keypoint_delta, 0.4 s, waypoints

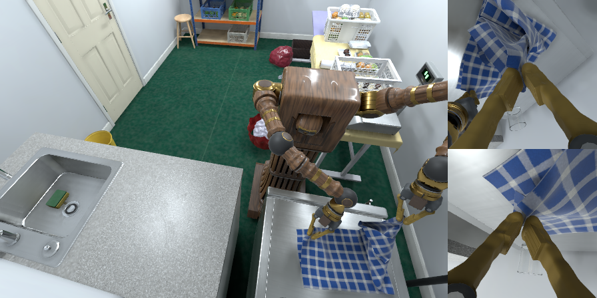R 323 881 227, -41 83 -37, 64 -3 -77, 2. L 570 704 227, -5 94 -34, 67 -22 -71, 2. Camera 1796, -3 79 61, 100 4 0

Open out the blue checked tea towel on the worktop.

R429346573529515501528516512 L577408484448484478437477480
